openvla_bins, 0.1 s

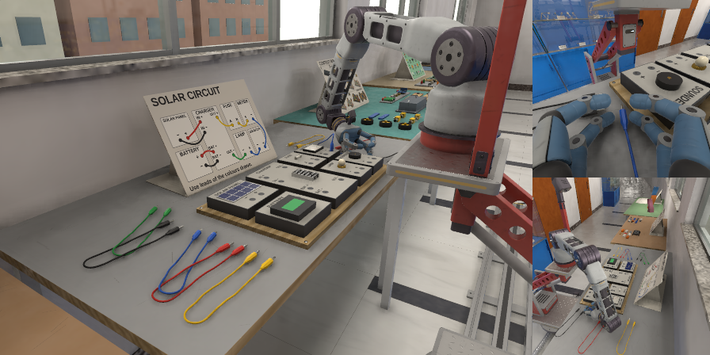R 341 -86 1327, 40 64 -66, -91 16 -39, 22, tips 18 -20 130, 18 18 128, -18 19 147, -18 -18 146. Base. Camera 451, -1 -93 -37

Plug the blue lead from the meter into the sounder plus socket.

128 129 129 128 129 127 45 128 128 128 128 128 128 128 127 128 128 128 128 128 128 128
